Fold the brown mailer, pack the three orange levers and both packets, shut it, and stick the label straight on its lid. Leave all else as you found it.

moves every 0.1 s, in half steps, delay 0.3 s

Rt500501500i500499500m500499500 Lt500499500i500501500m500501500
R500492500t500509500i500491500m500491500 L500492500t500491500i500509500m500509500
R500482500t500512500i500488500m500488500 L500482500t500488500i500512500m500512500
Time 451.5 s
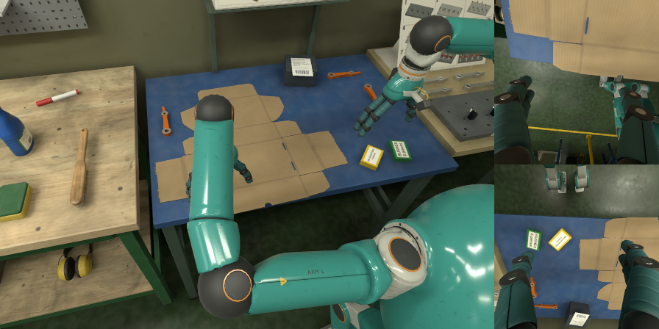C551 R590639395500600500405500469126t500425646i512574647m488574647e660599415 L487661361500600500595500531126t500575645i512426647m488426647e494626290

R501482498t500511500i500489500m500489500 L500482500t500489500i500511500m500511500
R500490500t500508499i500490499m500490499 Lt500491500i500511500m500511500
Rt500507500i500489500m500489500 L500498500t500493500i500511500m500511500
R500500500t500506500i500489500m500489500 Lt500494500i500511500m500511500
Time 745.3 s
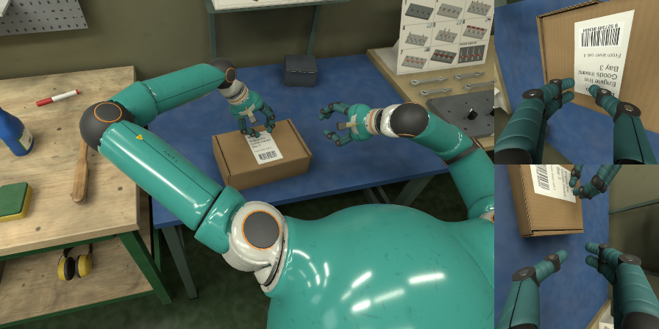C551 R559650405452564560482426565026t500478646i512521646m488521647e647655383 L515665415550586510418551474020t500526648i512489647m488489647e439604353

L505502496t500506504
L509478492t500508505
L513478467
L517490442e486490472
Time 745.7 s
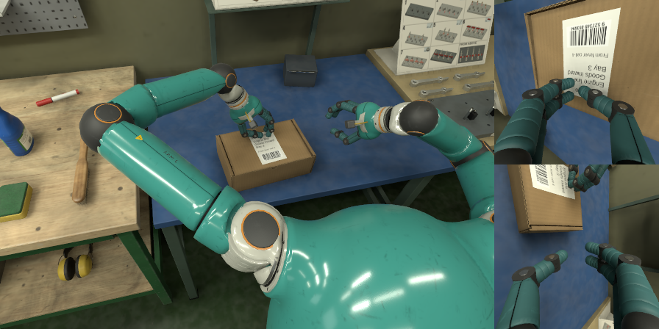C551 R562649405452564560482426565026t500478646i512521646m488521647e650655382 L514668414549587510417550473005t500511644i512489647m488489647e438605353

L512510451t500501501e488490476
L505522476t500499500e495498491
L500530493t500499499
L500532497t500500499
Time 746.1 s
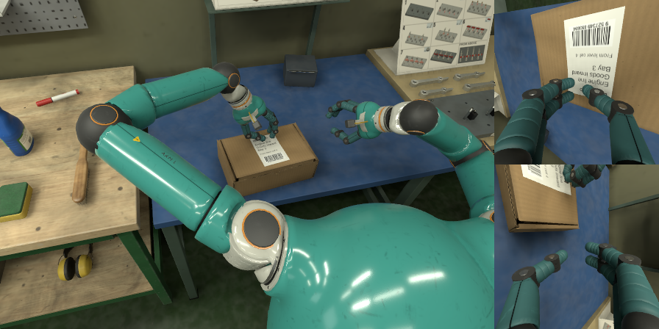C551 R562649406452564560482426565026t500478646i512521646m488521647e650655382 L517665408549587509417550473011t500517648i512489647m488489647e437604350

L501528498
L506518499
L506492499t500510504
L502466497t500511505
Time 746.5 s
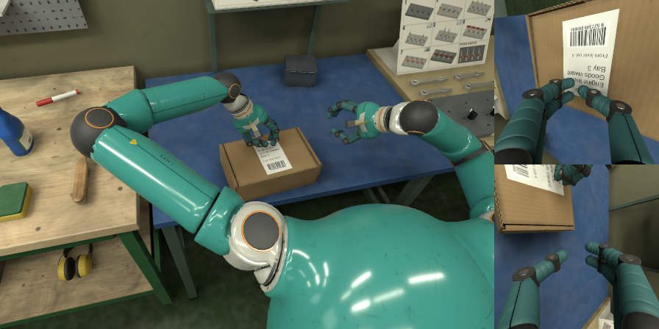C551 R562649405452564560482426565026t500478646i512521646m488521647e650655382 L517668404549587510418550473003t500509644i512489647m488489647e436604348

L487436485500500500500t500510504
L466416472t500501501
L436432458t500497499
L410458453t500495498
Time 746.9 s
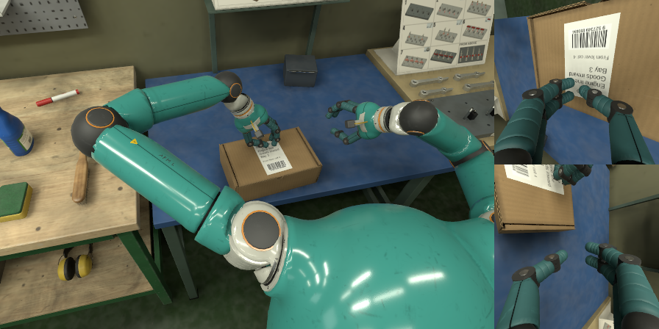C551 R562650406452564560482426565026t500478646i512521646m488521647e650656382 L518666404549587509417549473008t500514646i512489647m488489647e436603348

L395472450
L393472448
R500500500 L395474447
L398476449
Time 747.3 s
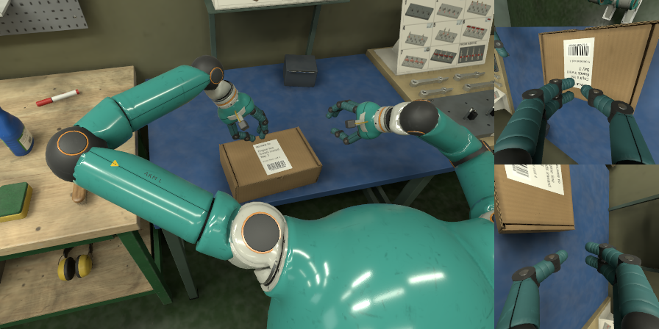C551 R562649405452564560482426565026t500478646i512521646m488521647e650656382 L505652396549586510418550473008t500514646i512489647m488489647e430604333

L433484469
L473494489
hold
hold
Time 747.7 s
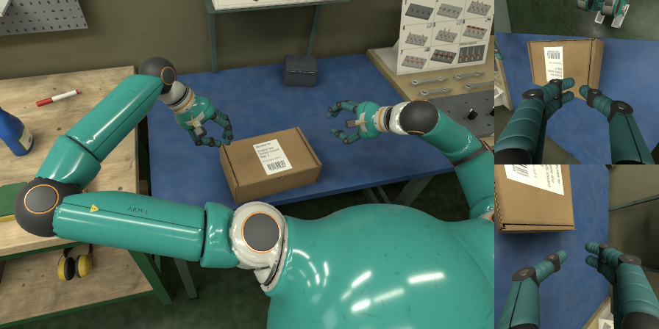C551 R562649405452564560482426565026t500478646i512521646m488521647e650655382 L483646384550586510418550473006t500513645i512489647m488489647e425609312

hold
hold
R500500497
R501500496
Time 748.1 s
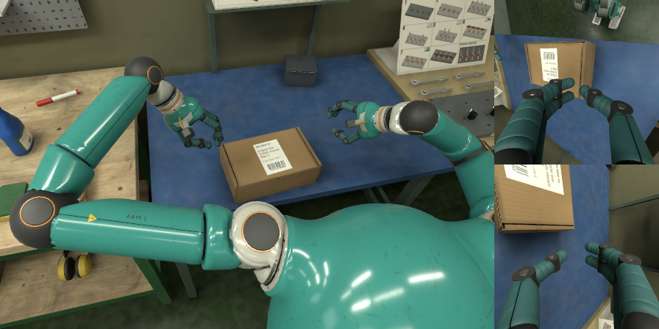C551 R562649406452564560482426565026t500478646i512521646m488521647e650655382 L480645383549587509418550473006t500513645i512489647m488489647e425610310

hold
hold
hold
L543510493500498500500e499506512
L587520486500496500500
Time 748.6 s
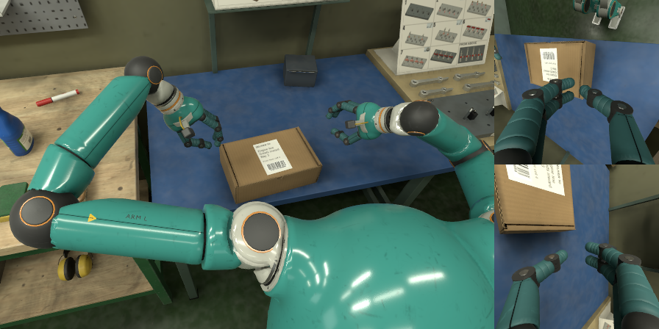C551 R562649405452564560482426565026t500478646i512521646m488521647e650655382 L480645383549587509418550473006t500513645i512489647m488489647e425610310

L603522484
L602524485500496500500
L603524491
L602528502501496498500
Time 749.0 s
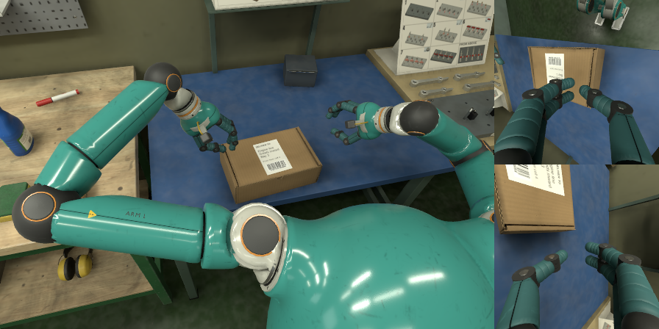C551 R562649405452564560482426565026t500478646i512521646m488521647e650655382 L491648381549587510418550472006t500513645i512489647m488489647e425610312

L598532517
L589538528
L554552521
L520562507
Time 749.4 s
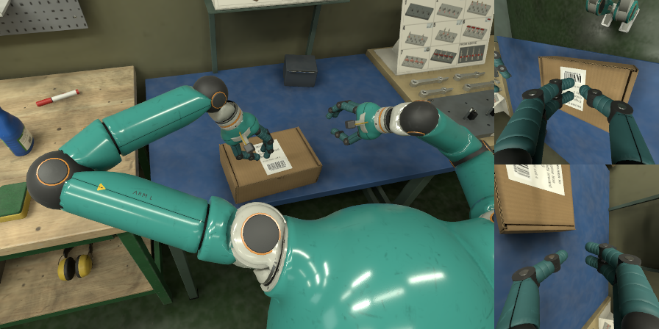C551 R562649405452564560482426565026t500478646i512521646m488521647e650655382 L513653381548587511418549470006t500513645i512489647m488489647e427605324

L500550500
L497532500
L500524500
L500520500
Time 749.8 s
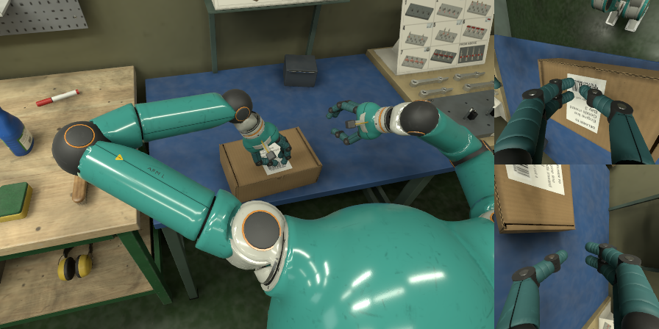C551 R562649405452564560482426565026t500478646i512521646m488521647e650655382 L523665384549587511419550470006t500513645i512489647m488489647e432604339

L500514500
Lt500504502
Lt500506503
Lt500508504
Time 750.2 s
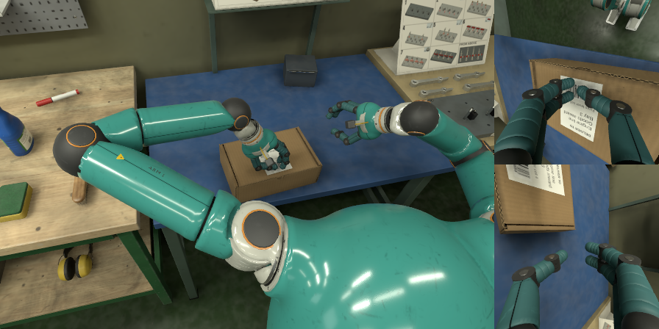C551 R562649405452564560482426565026t500478646i512521646m488521647e650655382 L523669384549586512419550470001t500508643i512489647m488489647e432605339

L502504501t500509504
L502492501t500510505
L502476501t500511505
L499456502e502486491
L498442503t500502500e503482490
L495448516t500496498
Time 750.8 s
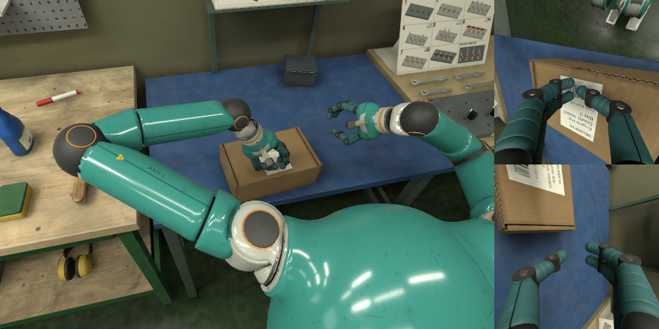C551 R562649405452564560482426565026t500478646i512521646m488521647e650655382 L523667384549587511419550470006t500512646i512489647m488489647e432605339

L490466533t500495498
L486494542
L487520540t500498499
L493542525
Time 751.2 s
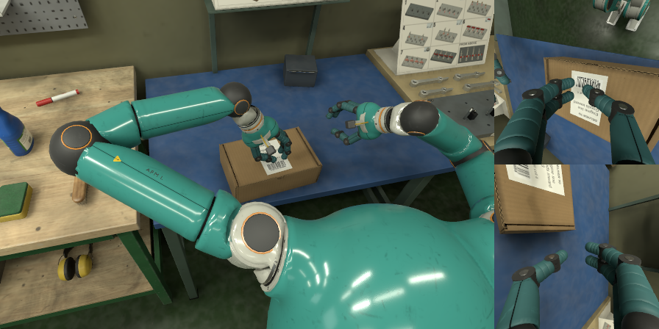C551 R562649405452564560482426565026t500478646i512521646m488521647e650655382 L522658385549586511419550470010t500517647i512489647m488489647e432602338

L497552510
L500544500500500500500
L500530500
L500522500
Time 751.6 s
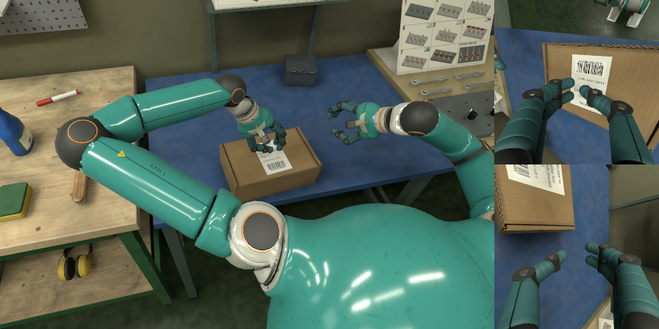C551 R562649405452564560482426565026t500478646i512521646m488521647e650655382 L520661393549587511419550470007t500513646i512489647m488489647e433603341

L500520500
L501516498
Lt500505503
Lt500508504
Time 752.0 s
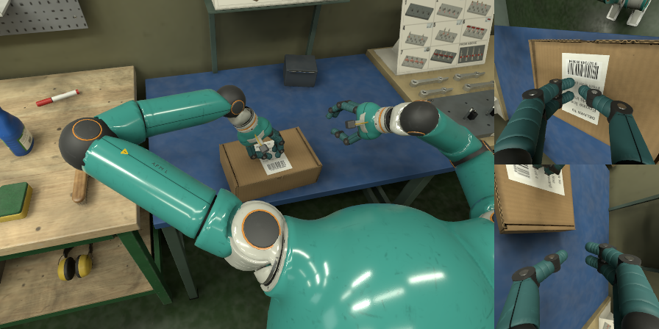C551 R562649405452564560482426565026t500478646i512521646m488521647e650655382 L520668393549586511419550470004t500510644i512489647m488489647e433605343

Lt500509505
L501504498t500515505i500496500m500496500
L501484498t500527505i500487500m500487500
L498458499t500534504i500484500m500484500
L484426495t500533501
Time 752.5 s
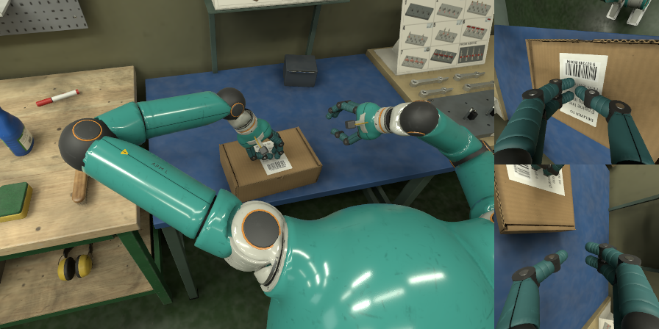C551 R562649405452564560482426565026t500478646i512521646m488521647e650655382 L520669393549586512419550470000t500506642i512489647m488489647e433605343

L465410490t500512499
L432428480t500495499
R500500500 L402458470t500488499
L386474465
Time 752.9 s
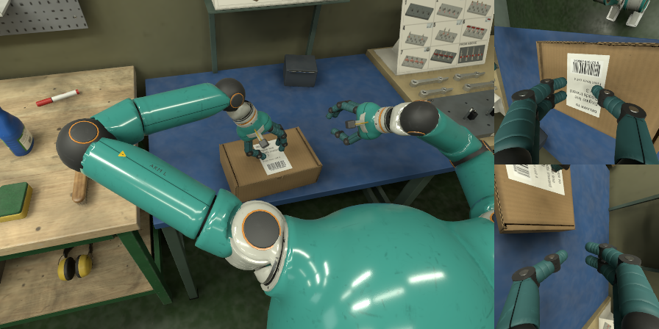C551 R562649405452564560482426565026t500478646i512521646m488521647e650655382 L519660393549587511419550470044t500536647i512476647m488476647e432604340

L383476465e479530406
L384476467t500498500
L393480468
L433490479
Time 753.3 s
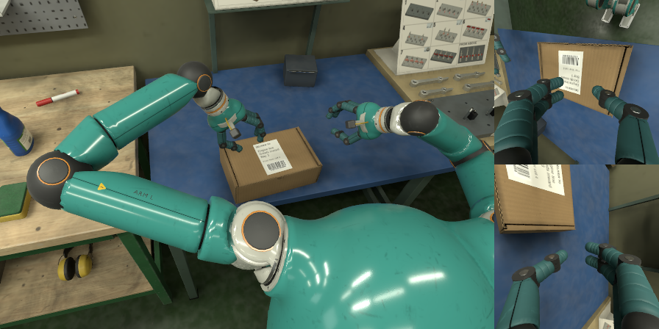C551 R562649405452564560482426565026t500478646i512521646m488521647e650655382 L500649387549586512419550470041t500531646i512473647m488473647e427606321

L476496492
hold
hold
hold
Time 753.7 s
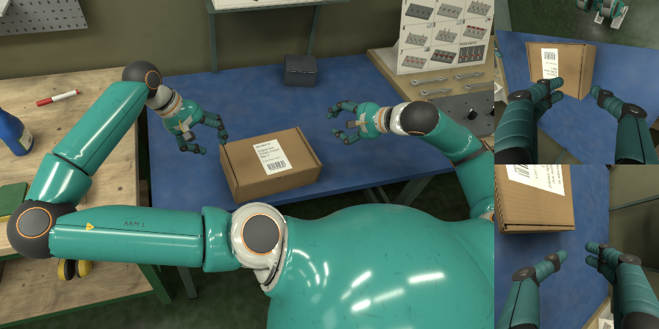C551 R562649405452564560482426565026t500478646i512521646m488521647e650655382 L479644380549586512419551470039t500529646i512473647m488473647e425612306

hold
hold
hold
hold
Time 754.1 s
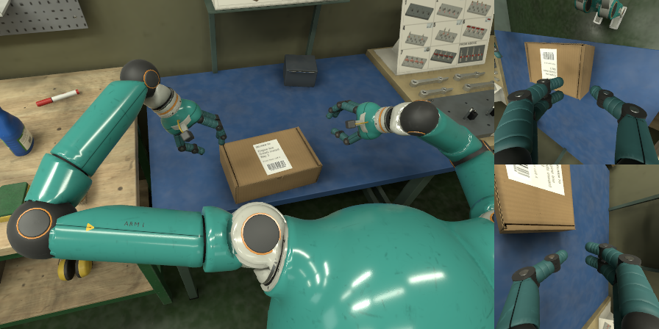C551 R562649405452564560482426565026t500478646i512521646m488521647e650655382 L479644380549586511419550470039t500529646i512473647m488473647e425612307

hold
hold
hold
hold
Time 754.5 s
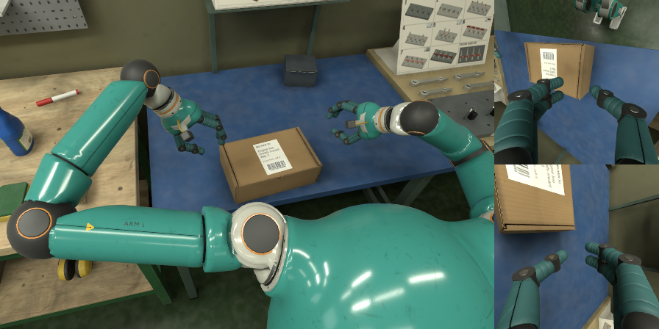C551 R562649405452564560482426565026t500478646i512521646m488521647e650655382 L479645380549587511419550470039t500529646i512473647m488473647e425612307

hold
hold
hold
hold
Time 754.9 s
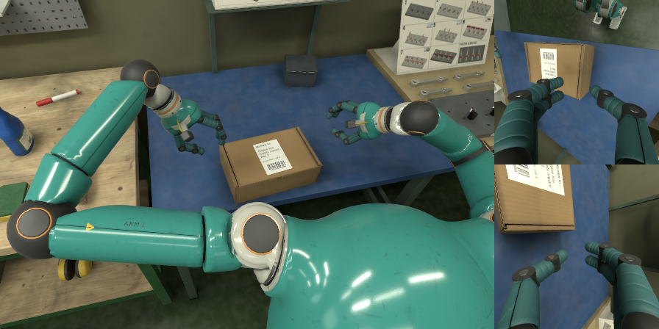C551 R562649405452564560482426565026t500478646i512521646m488521647e650655382 L479645380549587511419550470039t500529646i512473647m488473647e425612307

done
